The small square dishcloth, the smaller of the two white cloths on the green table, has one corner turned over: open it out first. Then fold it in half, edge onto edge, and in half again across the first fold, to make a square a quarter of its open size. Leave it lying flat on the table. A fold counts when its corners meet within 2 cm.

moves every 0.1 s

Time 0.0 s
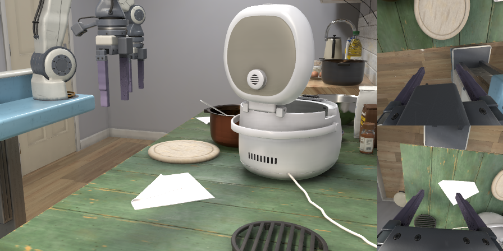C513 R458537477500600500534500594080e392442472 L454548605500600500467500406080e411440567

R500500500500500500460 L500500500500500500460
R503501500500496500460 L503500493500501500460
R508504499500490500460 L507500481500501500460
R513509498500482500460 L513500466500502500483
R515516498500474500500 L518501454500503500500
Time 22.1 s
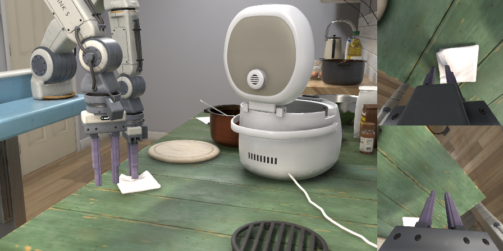C513 R458573443500600500406500466023e413453457 L461598522500600500534500406024e449462528

L498505507
L500497504
L503488503
L510482505
L516483507
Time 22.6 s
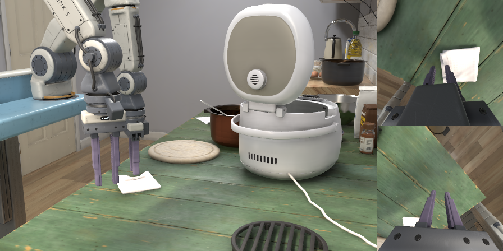C513 R458573443500600500406500466023e413453457 L462594524500600500534500406024e448460531

L520491508
L519501507
L513510505
L507515503
L502516501
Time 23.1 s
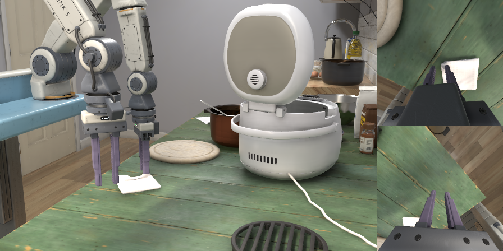C513 R458573443500600500406500466023e413453457 L468597527500600500534500406024e451461534

L501512500
L500501500
L500490500
L499479501
L499472502
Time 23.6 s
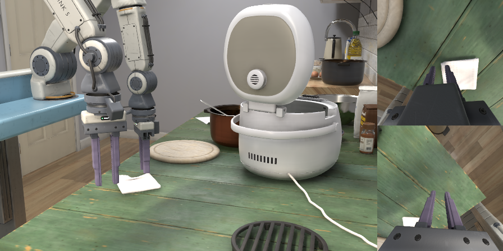C513 R458573443500600500406500466023e413453457 L468594527500600500534500406024e451461534

L498464504
L497458507
L495454510
L494455513
L494465514
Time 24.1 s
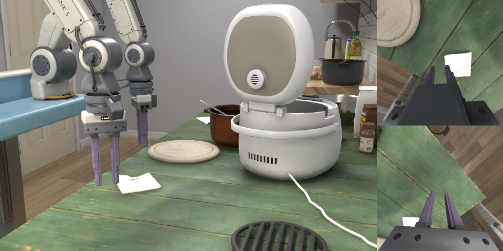C513 R458573443500600500406500466023e413453457 L467575531500600500534500406024e435448543

L495476513
L497487509
hold
hold
hold
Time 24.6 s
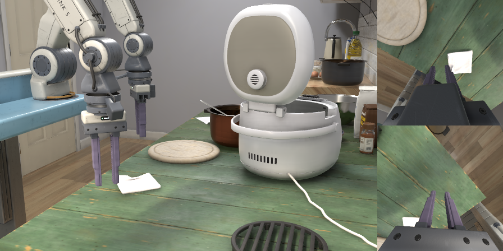C513 R458573443500600500406500466023e413453457 L466571534500600500534500406024e429445547

L492502489500500500476
L484505477
L477514466
L475525462
L478539466
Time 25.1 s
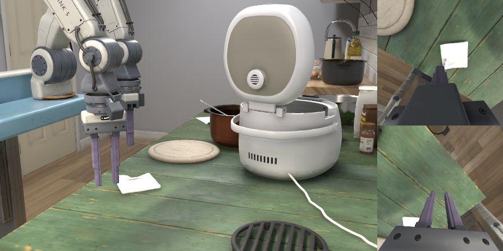C513 R458573443500600500406500466023e413452457 L458577522500600500534500406000e430446540

L482547474
L489544484
L494536492
L497527498
L498523501
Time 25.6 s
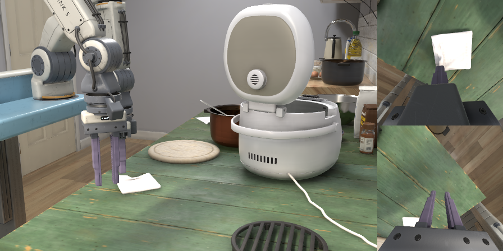C513 R458573443500600500406500466023e413452457 L454594517500600500534500406000e441457526

L498518503
L498515504
L499511503
L500507501
L500504500
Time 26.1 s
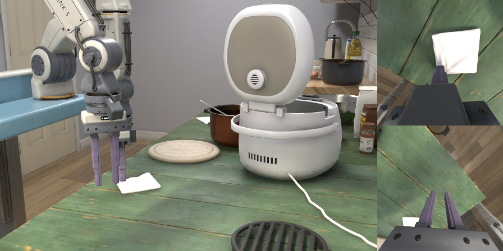C513 R458573443500600500406500466023e413452457 L453599518500600500534500406000e446462523

hold
hold
L500496501500500500524
L500490501
L501479502
L503468504
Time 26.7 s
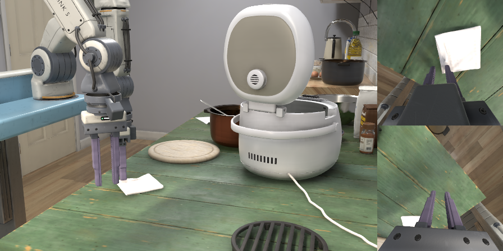C513 R458573443500600500406500466023e413453457 L453596518500600500534500406024e444460525

L508458510
L513452517
L519451525
L523456530
L523469529
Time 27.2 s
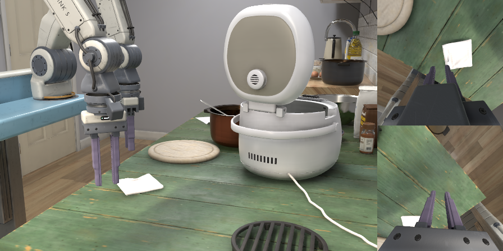C513 R458573443500600500406500466023e413453457 L459578524500600499534499406024e431447541

L519482524
L512492516
hold
hold
hold
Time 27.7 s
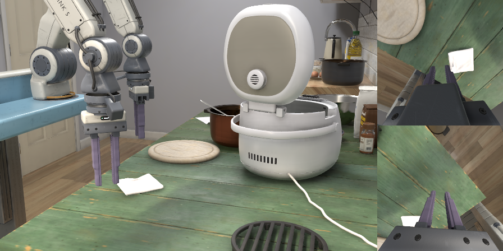C513 R458573443500600500406500466023e413453457 L465571532500600500534500406024e429445546

hold
hold
hold
hold
hold
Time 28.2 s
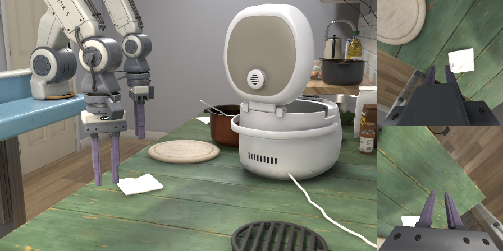C513 R458573443500600500406500466023e413452457 L465572532500600500534500406024e429445546

hold
hold
hold
hold
hold
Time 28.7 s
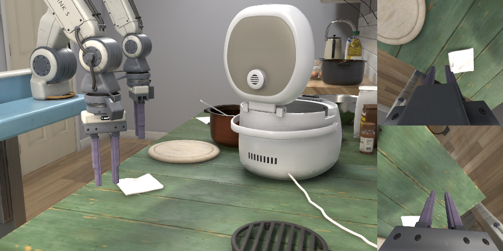C513 R458573443500600500406500466023e413453457 L465572532500600500534500406024e429445546

done
